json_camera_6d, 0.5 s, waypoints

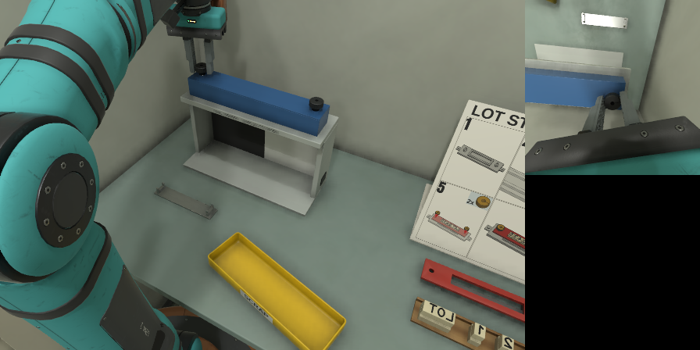R -133 -236 782, -1 72 70, -98 -13 12, 27. Camera 627, 2 -72 -69
{"arm": {"position": [-0.133, -0.236, 0.782], "rotation": [-0.175, 0.684, -0.708, -0.985, -0.128, 0.119], "gripper": 0.027}}

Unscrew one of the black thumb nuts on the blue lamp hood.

{"arm": {"position": [-0.133, -0.236, 0.782], "rotation": [0.768, 0.456, -0.449, -0.640, 0.531, -0.555], "gripper": 0.021}}
